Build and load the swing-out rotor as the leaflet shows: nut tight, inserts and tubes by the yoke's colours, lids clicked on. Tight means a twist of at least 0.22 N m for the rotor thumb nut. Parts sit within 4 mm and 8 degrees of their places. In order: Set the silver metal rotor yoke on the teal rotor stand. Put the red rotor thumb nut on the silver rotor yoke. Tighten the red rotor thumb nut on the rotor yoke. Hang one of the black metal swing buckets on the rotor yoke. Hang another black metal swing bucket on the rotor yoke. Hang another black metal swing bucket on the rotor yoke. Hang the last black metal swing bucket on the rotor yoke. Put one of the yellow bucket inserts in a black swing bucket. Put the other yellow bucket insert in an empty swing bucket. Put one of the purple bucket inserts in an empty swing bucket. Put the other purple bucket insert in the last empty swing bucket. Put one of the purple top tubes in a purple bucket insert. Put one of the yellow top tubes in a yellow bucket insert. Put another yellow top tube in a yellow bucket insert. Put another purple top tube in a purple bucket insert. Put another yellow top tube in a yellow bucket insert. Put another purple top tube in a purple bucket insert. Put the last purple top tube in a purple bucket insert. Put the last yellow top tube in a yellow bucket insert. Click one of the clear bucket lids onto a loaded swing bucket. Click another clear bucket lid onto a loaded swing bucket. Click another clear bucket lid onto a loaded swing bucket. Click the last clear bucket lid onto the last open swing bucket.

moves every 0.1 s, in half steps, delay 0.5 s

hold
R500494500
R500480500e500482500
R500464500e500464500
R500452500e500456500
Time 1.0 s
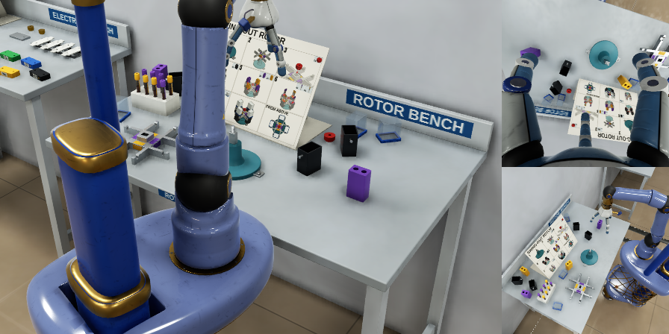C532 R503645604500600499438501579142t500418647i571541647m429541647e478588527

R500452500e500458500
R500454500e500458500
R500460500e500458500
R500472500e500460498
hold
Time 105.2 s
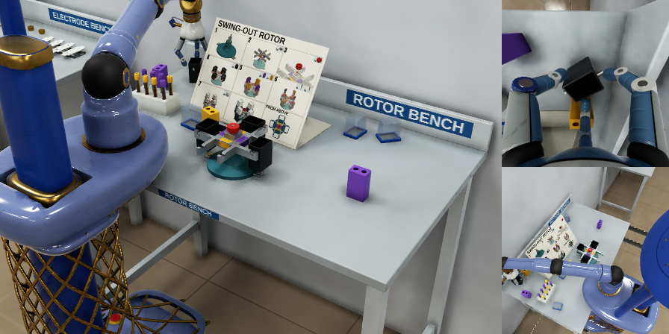C532 R450714768502600507590496542061t500461647i534519646m466519647e425638687

Rt500505500
Rt500505500i496498500m504497500
Rt500505500i496498500m504497500
Rt500505500i499500500m504497500
Rt500505500i501500500m504497500
Rt500502499i496498499m504498499
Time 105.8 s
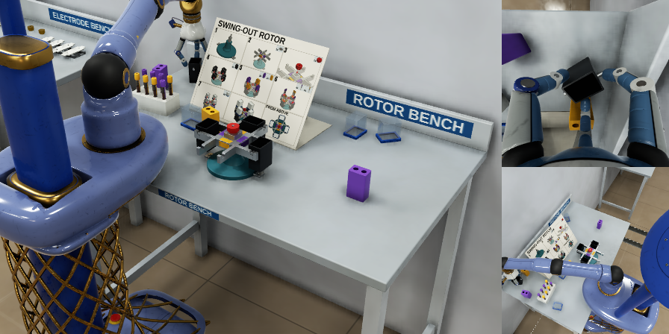C532 R450714768502600507590496542054t500466647i531518646m470518647e425638687

Rt500506497i491495497m509495496
Rt500510496i485492495m514492494
Rt500511496i486492495m513491494
hold
R500496500
R500486500
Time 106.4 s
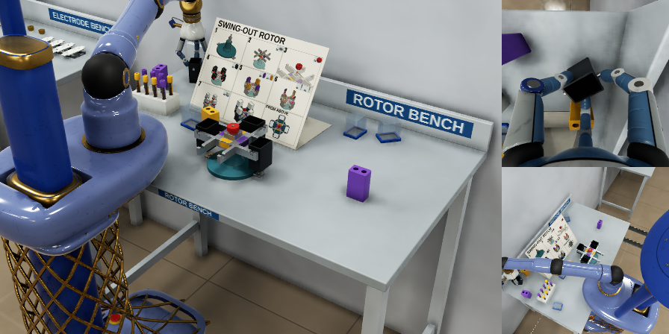C532 R450714768502600507590496542047t500470646i529517646m474516647e425638687

R499472496
R496450484
R491432469
R484430446m511490496
R477436427
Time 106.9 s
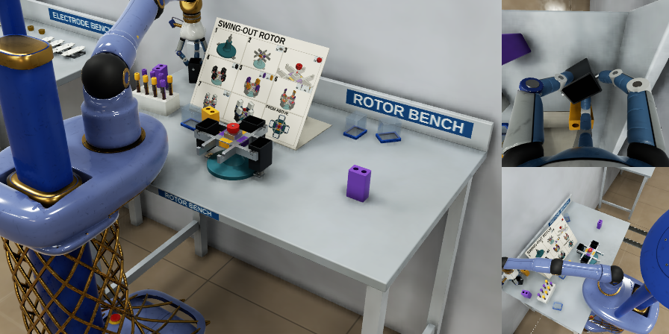C532 R450714768502600507590496542044t500471646i527516646m475515646e425638687

R474446414
R475456409e463406437
R481460408
R487458405
R501458405i494496498m511489495
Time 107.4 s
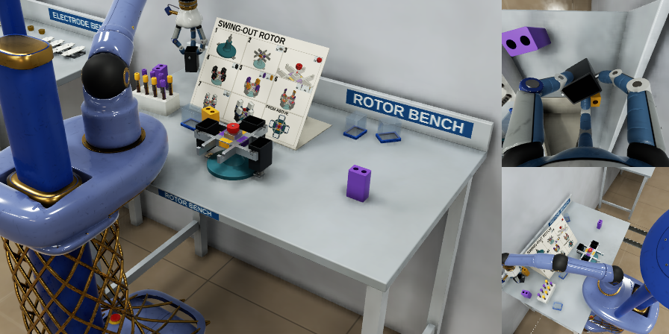C532 R448699759502600508591495542044t500471646i527516646m475515646e421620682

R518458408
R536458414
R549458419
R562460429498498498500
R571462435
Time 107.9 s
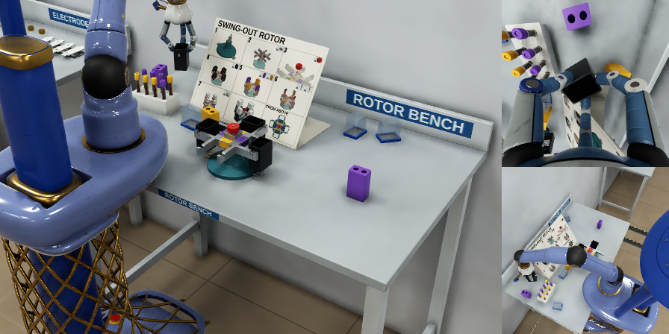C532 R443686732501600508590495542040t500471646i523513644m475515646e413590659

R575464440
R576466444m511488494
R567474450
R553486461
R534502476
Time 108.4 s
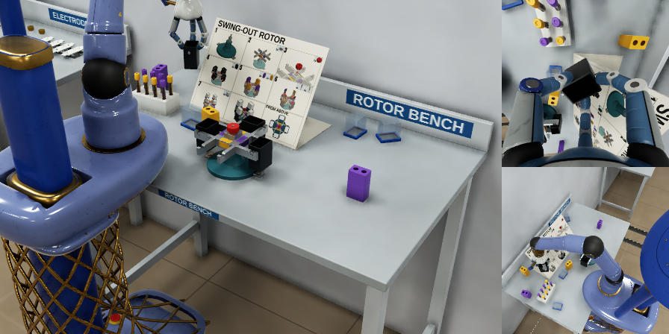C532 R456675711502600508590495543040t500471646i523513644m475515646e417579642

R514512489
R505510497
hold
hold
hold
